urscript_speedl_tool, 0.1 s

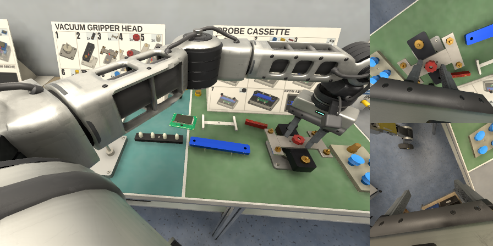R 482 223 -50, 0 100 0, 39 0 92, 110. L 310 342 275, 0 100 0, -71 0 71, 43. Base. Head 36 46. Camera 429, 0 72 70, 100 0 0

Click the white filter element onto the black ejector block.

speedl(in_tool([0.000, 0.000, 0.000, 0.00, 0.00, 0.00]), a=5) # right
rq_move(0) # right
speedl(in_tool([0.011, 0.025, -0.098, 0.00, 0.00, -0.04]), a=5) # left
rq_move(155) # left
set_base([0.000, 0.000, 0.00])
set_head([0.00, 0.00])
